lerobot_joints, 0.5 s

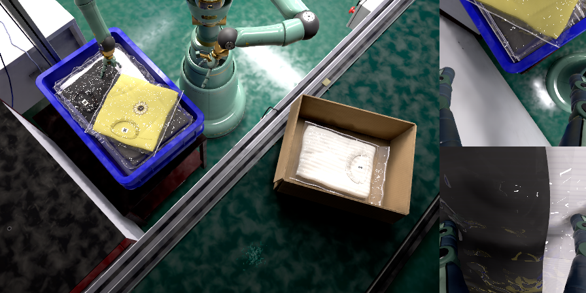R joints 61 90 -123 103 36 -27 -79, 181 -433 207, 15 -15 -98, -67 71 -21, 83, tips 0 -50 97, 0 49 97. L joints 97 35 -90 119 81 -60 90, 371 -28 496, 23 -48 -85, -97 -10 -20, 83, tips 0 50 96, 0 -49 97. Torso joints 384. Camera 974 -11 1486, -33 4 -94, 2 100 4
{"right_j1.pos": 61.2, "right_j2.pos": 89.8, "right_j3.pos": -122.6, "right_j4.pos": 103.3, "right_j5.pos": 36.1, "right_j6.pos": -27.2, "right_j7.pos": -79.4, "right_grip.pos": 100, "right_thumb_x.pos": 0.0, "right_thumb_y.pos": -50.3, "right_thumb_z.pos": 96.7, "right_index_x.pos": 0.0, "right_index_y.pos": 49.0, "right_index_z.pos": 96.9, "left_j1.pos": 96.7, "left_j2.pos": 35.1, "left_j3.pos": -89.8, "left_j4.pos": 118.9, "left_j5.pos": 81.0, "left_j6.pos": -60.2, "left_j7.pos": 89.5, "left_grip.pos": 100, "left_thumb_x.pos": 0.0, "left_thumb_y.pos": 49.9, "left_thumb_z.pos": 96.4, "left_index_x.pos": 0.0, "left_index_y.pos": -49.4, "left_index_z.pos": 96.8, "t1.pos": 383.9}

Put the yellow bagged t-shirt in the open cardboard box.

{"right_j1.pos": 61.2, "right_j2.pos": 89.8, "right_j3.pos": -122.7, "right_j4.pos": 103.3, "right_j5.pos": 35.8, "right_j6.pos": -27.2, "right_j7.pos": -79.1, "right_grip.pos": 87, "right_thumb_x.pos": 0.0, "right_thumb_y.pos": -48.4, "right_thumb_z.pos": 97.0, "right_index_x.pos": 0.0, "right_index_y.pos": 47.0, "right_index_z.pos": 98.1, "left_j1.pos": 89.7, "left_j2.pos": 15.1, "left_j3.pos": -95.3, "left_j4.pos": 108.4, "left_j5.pos": 75.5, "left_j6.pos": -55.4, "left_j7.pos": 87.2, "left_grip.pos": 100, "left_thumb_x.pos": 0.0, "left_thumb_y.pos": 49.8, "left_thumb_z.pos": 96.5, "left_index_x.pos": 0.0, "left_index_y.pos": -49.3, "left_index_z.pos": 96.9, "t1.pos": 383.8}
